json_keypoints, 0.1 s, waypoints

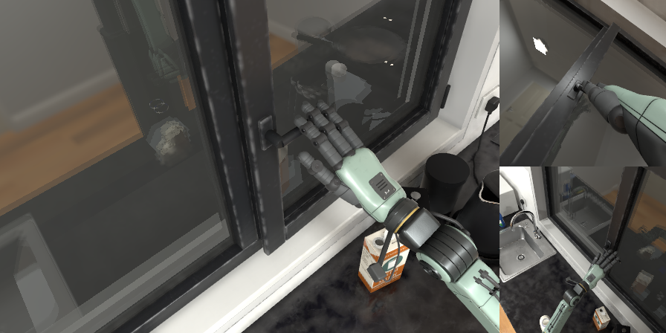R 870 175 1374, 89 8 -45, 46 -2 89, 35, tips 68 124 89, 35 172 114, 6 184 122, -23 173 117. Camera 496 541 1970, 58 -35 -74, -61 -78 -11
{"arm": {"points": [763.4, 165.3, 1428.1, 857.4, 175.2, 1349.3, 882.5, 174.0, 1398.2], "thumb": [68.5, 123.9, 88.8], "index": [34.6, 172.2, 114.4], "middle": [5.6, 183.9, 122.0], "ring": [-22.9, 173.3, 117.0]}}

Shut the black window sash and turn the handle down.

{"arm": {"points": [774.5, 170.5, 1428.2, 868.6, 177.9, 1348.9, 894.0, 175.9, 1398.6], "thumb": [68.5, 123.9, 88.7], "index": [34.6, 172.4, 114.7], "middle": [5.7, 183.2, 122.3], "ring": [-23.0, 173.4, 116.8]}}
